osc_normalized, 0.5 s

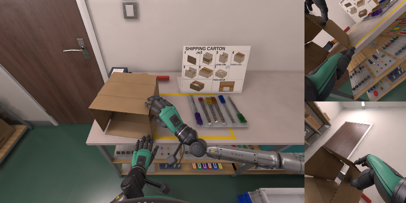R 431 -2 990, 65 57 -50, 37 34 87, 58, tips 15 26 124, 22 93 128, 4 105 127, -14 106 123, -28 103 103. L 305 23 785, 24 -3 -97, -96 15 -25, 30, tips 55 -104 74, 27 -143 98, 5 -154 101, -18 -145 97, -39 -121 88. Base. Head 0 45. Camera 92 0 1418, 69 0 -73, 0 -100 0

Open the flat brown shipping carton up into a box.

[0.014, 0.129, -0.020, 0.000, 0.000, 0.000, -0.17, 0.000, 0.000, 0.000, 0.000, 0.000, 0.000, 0.000, 0.000, 0.000, 0.000, 0.000, 0.000, 0.000, 0.000, 0.000, 0.000, 0.000, 0.000, 0.000, 0.000, 0.000, 0.68, 0.000, 0.000, 0.000, 0.002, -0.017, -0.042, -0.003, 0.019, 0.008, -0.001, 0.000, -0.001, 0.003, 0.018, 0.016, 0.000, 0.000, 0.000, 0.000, 0.000]
